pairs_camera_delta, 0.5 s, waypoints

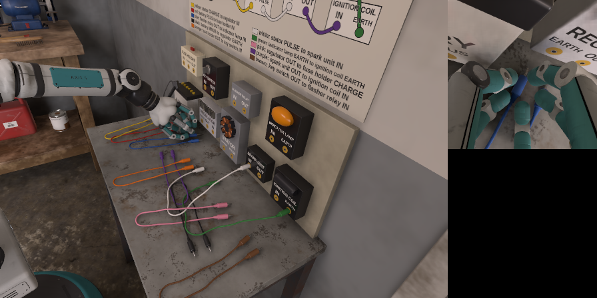R -122 -69 962, 65 49 59, 3 75 -66, 28, tips 0 -22 147, 21 -7 146, 13 18 146, -13 18 147, -21 -7 147. Base. Camera 553, 5 -80 -59

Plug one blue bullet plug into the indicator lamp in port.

position x=+0 y=+9 z=+7 grip=+1 index index_x=+0 index_y=+0 index_z=+0 middle middle_x=+0 middle_y=+0 middle_z=+0 ring ring_x=+0 ring_y=+0 ring_z=+0 little little_x=+0 little_y=+0 little_z=+0 | base forward=+0 left=+0 turn_left=+0.0
